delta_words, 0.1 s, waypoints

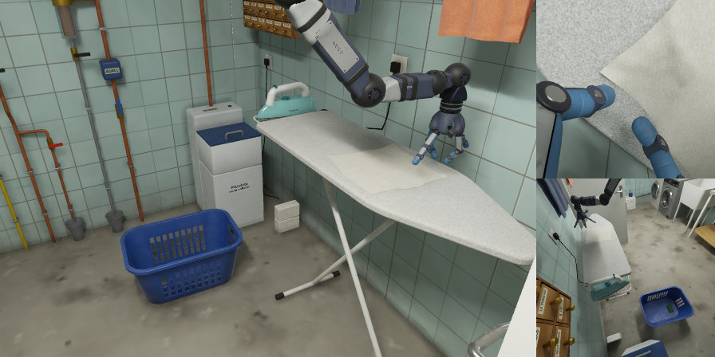R 523 527 1108, 0 100 0, -49 0 87, 26, tips 0 -23 146, 113 0 131, 0 19 145, -114 0 130. Base. Camera 1466, -1 47 88, 100 2 0

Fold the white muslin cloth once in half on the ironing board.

R left 3 down 18 near 2 open 3t500501501i502500498m500503501r500500500 B500499500
